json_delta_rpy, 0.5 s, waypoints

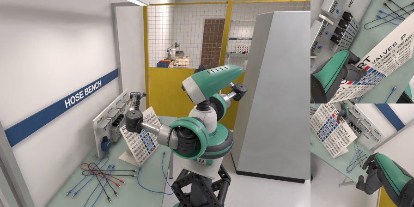R 289 -481 381, 0 0 -100, 91 42 0, 10, tips 17 29 106, 17 65 108, 6 43 74, -10 40 66, -22 39 60. L 501 -76 225, -49 -2 -87, -86 13 49, 0, tips 15 -41 124, 20 -54 126, 4 -53 124, -12 -50 122, -28 -52 110. Base. Camera -213 867 886, 48 -78 -40, -85 -52 -1

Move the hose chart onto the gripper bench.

{"right": {"position": {"x": 0.2, "y": 0.2, "z": 0.1}, "thumb": {"thumb_x": 0.0, "thumb_y": -0.1, "thumb_z": 0.0}, "index": {"index_x": 0.0, "index_y": 0.3, "index_z": -0.1}, "middle": {"middle_x": -0.1, "middle_y": 0.0, "middle_z": 0.4}, "ring": {"ring_x": -0.5, "ring_y": 0.0, "ring_z": -0.1}, "little": {"little_x": 0.4, "little_y": 0.1, "little_z": -0.3}}, "left": {"position": {"x": 0.4, "y": -1.4, "z": 57.7}, "thumb": {"thumb_x": 4.0, "thumb_y": -33.2, "thumb_z": -18.4}, "index": {"index_x": -0.6, "index_y": 21.5, "index_z": -10.5}, "middle": {"middle_x": 0.1, "middle_y": 7.2, "middle_z": -3.8}, "ring": {"ring_x": 1.0, "ring_y": 5.9, "ring_z": -3.0}, "little": {"little_x": 0.1, "little_y": 0.4, "little_z": 0.0}}, "base": {"forward": 0.1, "left": 0.1, "turn_left": 0.0}}
